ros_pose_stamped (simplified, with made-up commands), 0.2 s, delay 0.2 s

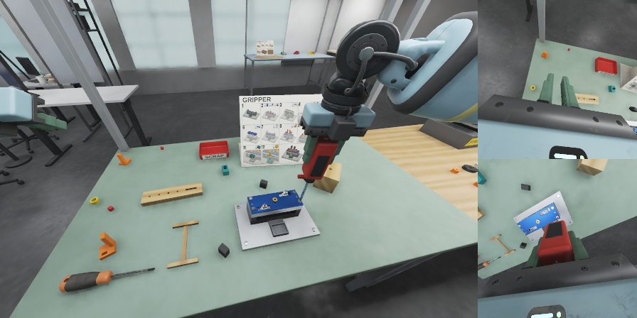R 476 -184 253, 0 0 -100, -5 -100 0, 42. L 517 422 316, 71 11 -70, 15 -99 0, 16. Base. Head 0 40. Camera 190 0 490, 76 0 -64, 0 -100 0
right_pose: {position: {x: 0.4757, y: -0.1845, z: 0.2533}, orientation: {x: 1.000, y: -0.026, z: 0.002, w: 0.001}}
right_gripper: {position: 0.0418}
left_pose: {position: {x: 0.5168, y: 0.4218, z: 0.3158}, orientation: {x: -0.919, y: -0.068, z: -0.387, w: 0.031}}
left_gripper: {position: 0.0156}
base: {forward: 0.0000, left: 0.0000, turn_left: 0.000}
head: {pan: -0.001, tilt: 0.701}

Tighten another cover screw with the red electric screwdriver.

right_pose: {position: {x: 0.4759, y: -0.1843, z: 0.2415}, orientation: {x: 1.000, y: -0.026, z: 0.001, w: 0.000}}
right_gripper: {position: 0.0319}
left_pose: {position: {x: 0.5168, y: 0.4215, z: 0.3156}, orientation: {x: -0.919, y: -0.068, z: -0.387, w: 0.031}}
base: {forward: 0.0000, left: -0.0001, turn_left: 0.000}
head: {pan: 0.001, tilt: 0.702}
